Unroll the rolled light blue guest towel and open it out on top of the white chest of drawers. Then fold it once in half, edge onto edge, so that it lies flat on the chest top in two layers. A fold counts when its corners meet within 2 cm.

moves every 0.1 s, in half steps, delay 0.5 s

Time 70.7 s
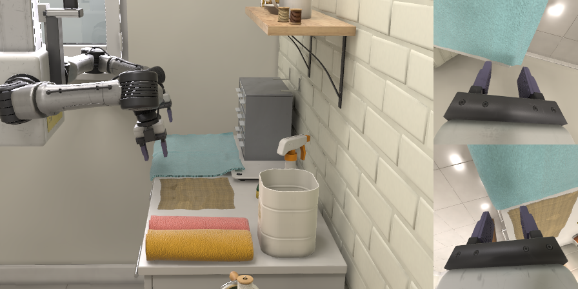C517 R454654712522597500597478503051e452583634 L450654823522598501403522496051e373600869

R493544503501498479500 L488544497501502479500
R497540501501500491500 L497540498499500490497
R503528499500500496500 L505528499
R505516499499500497496 L516514500501500498496
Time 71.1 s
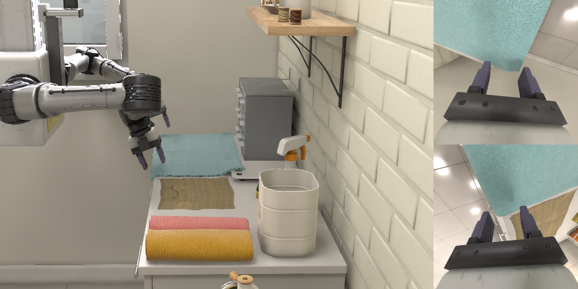C517 R452662712541591501591459503051e454588640 L447663823541591502409542496054e365600870

R507504500500500496500 L519504500500500496500
R511500502500500493500 L516500500500500493496
R512498500499500490500 L513500501501500491500
R510496499499500490496 L512498500502500489496
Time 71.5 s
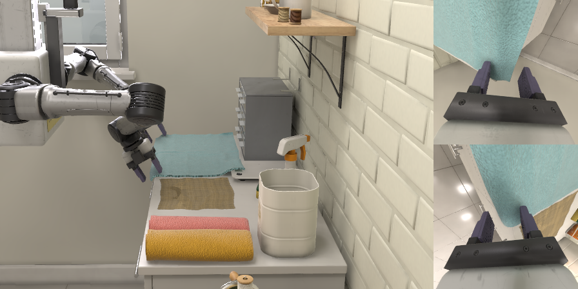C517 R451671712550587502586450503051e455595643 L445671822550587502413550496054e364601870

R507496500501500494500 L509496501
R504498500501500498496 L504498500500500500496
R503498499498500511500 L503498499498500511500
R503496499498500522496 L502498501498500522496
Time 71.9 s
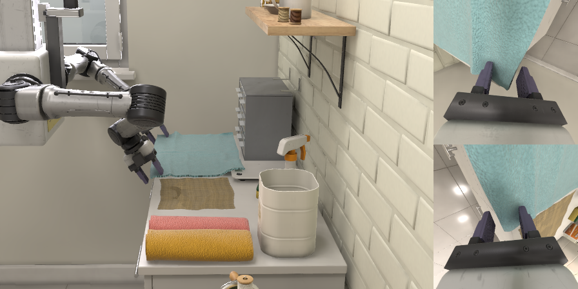C517 R453671713555584501584445503047e455595644 L449671822555584502416555497047e365602870

R503494499499500529500 L503496499499500529500
R503494499500500531496 L501496498500500531496
R501494498500500523500e496486488 L501494498500500523500
R498494499501500514496 L500496500500500516496
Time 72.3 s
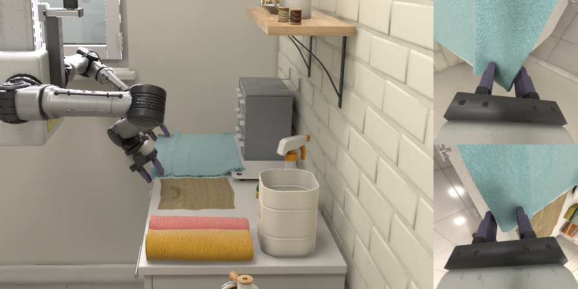C517 R454670713556583502582444503039e455595644 L450670822556583502417556497039e366602870

R497496501499500509500 L499496502499500509500
R500498500500500504496 L499496502500500504496
L500498500
R500498500500500500496 L501500498500500500496
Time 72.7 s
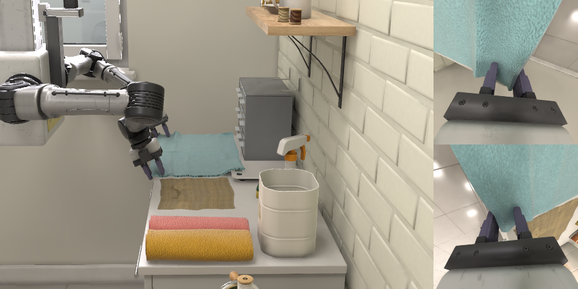C517 R455669712537593501593463504031e454592640 L451669822538593502407538496031e371603870

hold
R500500500500500500496 L500500500500500500496
hold
R500500500500500500496 L500500500500500500496
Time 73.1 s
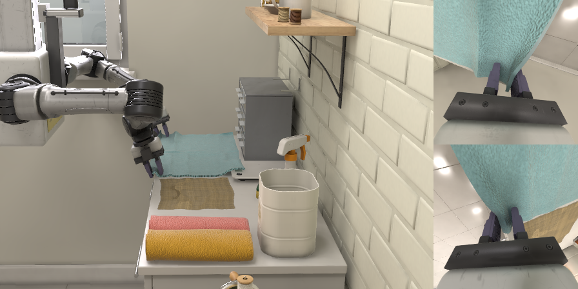C517 R454668712534594501594466504023e454591639 L450668822533594501406533496023e372603869

R500500500
R503500499500500500497 L503500499500498500497
hold
R504500500500500500497 L504502500500500500497
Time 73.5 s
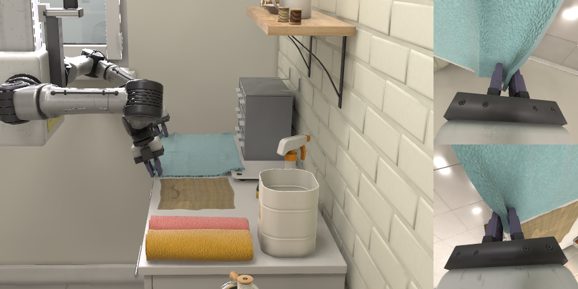C517 R454668713534594501594466504016e454591639 L450668822533594501406533496016e372603869

hold
hold
hold
L500504500500500500497
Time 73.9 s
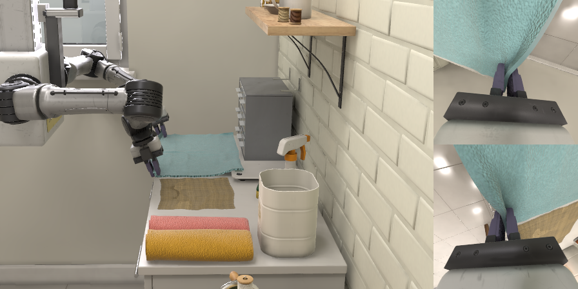C517 R454668713533594501594467504008e454591639 L450668822533594502406533496010e372603869

hold
hold
hold
hold
R492498498500500504500 L491500499500500507506
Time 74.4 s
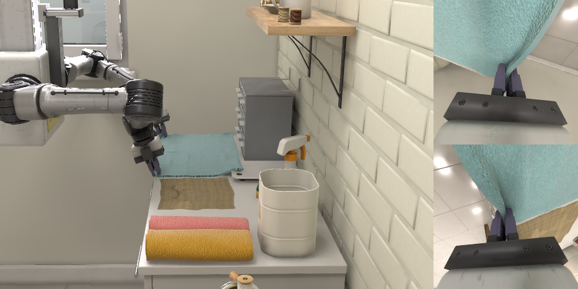C517 R454668713533594501594467504005e454590639 L451668822534594501406534496005e372603869

R482494499500500512500 L481494500500500512500
R465490500499500521500 L466490498500500519500
R449488500499500525500 L452488499499500525500
R443486498500500528500 L447488499498500527500
R447486499499500525500e500490493 L452486499498500527506
R472476500499500521500 L475476499499500521500
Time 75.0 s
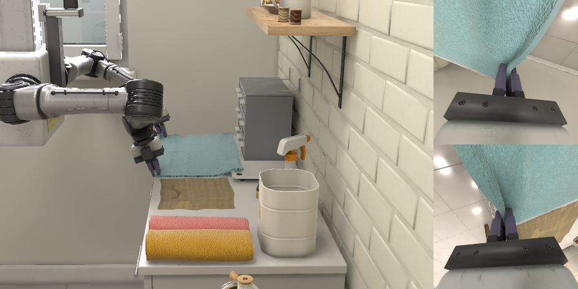C517 R454667712532595501595468504005e454590639 L450667822531595501405531496005e372603869

R502462501499500518500 L503462499500500516500
R529448501499500513500 L529450501499500513500
R548438501501500510500 L547440500501500510500
R560436501 L557440502501500505500e552490492
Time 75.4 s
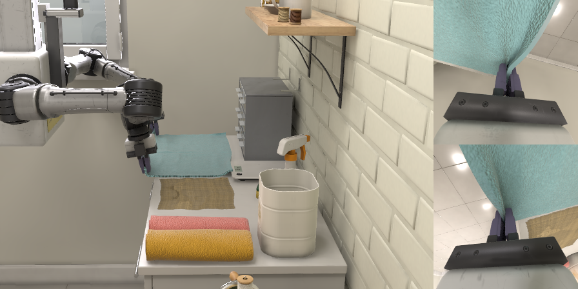C517 R443665712514599500599486504005e454589638 L440665822515599500401515496004e369601870

R567438501 L564442501e556488489
R573446502499500497500 L571448503499500497500e555488486
R580454504499500495500 L577456504500500493500
R584468504501500491500 L582470503501500491500
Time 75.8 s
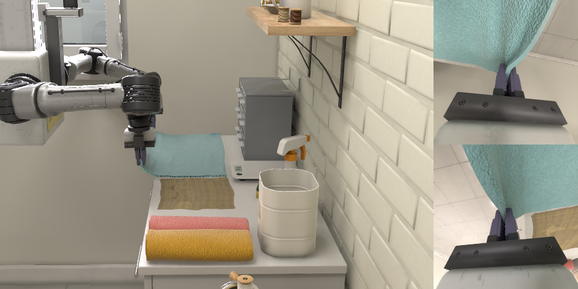C517 R445655712503600499600497504005e452583635 L442656822503600500400503496004e375601869

R588486502500502488500e502492513 L585486502502500489500
R588508502501500487500 L585506502501500487500
R587524503499500486500 L584522504501500487500
R578538503500500488500 L575538503500500488500
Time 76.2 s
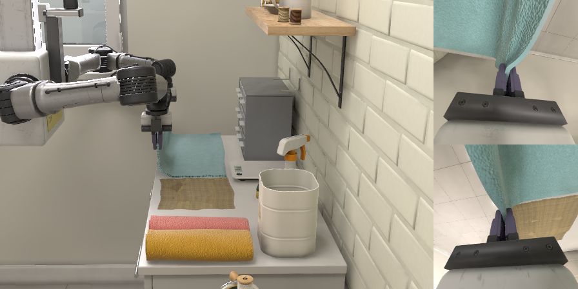C517 R457644713502600500600498504005e451579633 L454645822502600500400502496004e384599867

R566544503502500489500 L563544503500500488500
R547540500 L546538502501500491500
R528530500500500496500 L528528500
R512516500 L512514503
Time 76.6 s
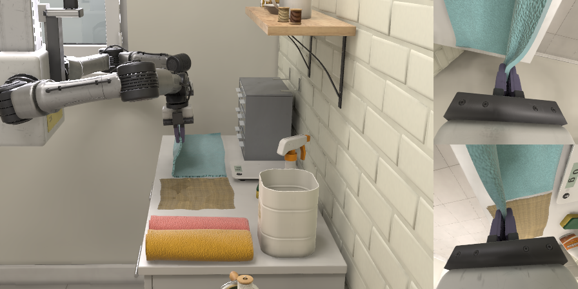C517 R476641713509600500599491504005e452578636 L472642823509600500401509496004e396599863

R502508501499500497500 L503506502501500498500
R500502500
hold
hold
